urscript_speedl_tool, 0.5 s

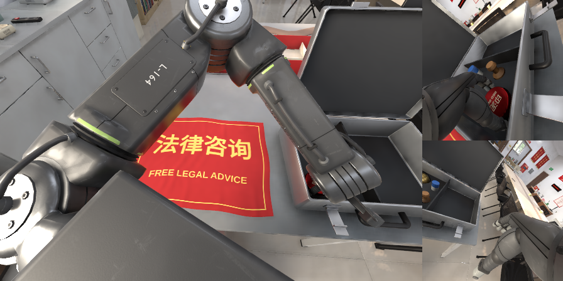R 535 210 -42, 0 100 0, 50 0 87, 81, tips 13 -10 103, 18 89 104, 3 89 105, -11 90 102, -24 88 86. L 276 415 157, 0 100 0, -75 0 -66, 71, tips 12 2 104, 20 -80 105, 5 -83 105, -8 -34 55, -18 -33 49. Base. Head 30 55. Camera 1242, 0 82 57, 100 0 0

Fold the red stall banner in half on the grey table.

speedl(in_tool([0.000, 0.000, 0.000, 0.00, 0.00, 0.00]), a=5) # right
rq_move(0) # right
set_thumb([0.000, 0.000, 0.000]) # right
set_index([0.000, 0.000, 0.000]) # right
set_middle([0.000, 0.000, 0.000]) # right
set_ring([0.000, 0.000, 0.000]) # right
set_little([0.000, 0.000, 0.000]) # right
speedl(in_tool([-0.006, -0.004, -0.115, 0.00, 0.00, -0.01]), a=5) # left
rq_move(35) # left
set_thumb([0.000, 0.000, 0.000]) # left
set_index([0.000, 0.000, 0.000]) # left
set_middle([0.001, 0.002, 0.000]) # left
set_ring([0.000, 0.000, 0.000]) # left
set_little([0.001, 0.001, 0.002]) # left
set_base([0.000, 0.000, 0.000])
set_head([0.00, 0.00])
